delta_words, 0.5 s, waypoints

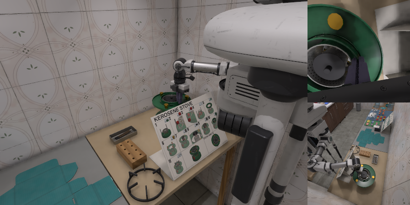R 131 478 940, 0 100 0, 60 0 -80, 3. Base. Camera 671, -2 45 89, 100 5 0

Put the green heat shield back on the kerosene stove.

R right 1 open 15 B500500500
